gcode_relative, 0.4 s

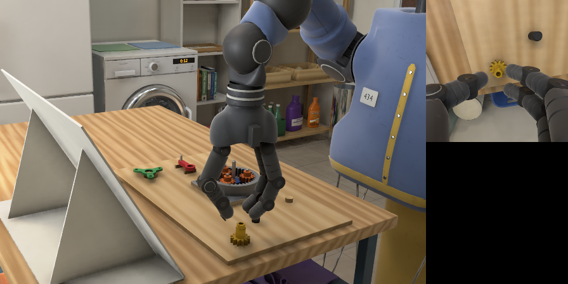R 751 233 76, 0 0 -100, -98 20 0, 22, tips 0 -24 175, 15 21 177, -15 21 177. Camera 1212 891 450, -50 -81 -31, -86 51 3

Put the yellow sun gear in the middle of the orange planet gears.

G91 G1 X1.5 Y0.1 Z-22.0 A0.1 B0.0 C-0.5 S26.7
M100 (thumb) 0.0 3.2 -0.9
M100 (index) 0.0 -0.1 -0.3
M100 (middle) 0.0 0.1 -0.4
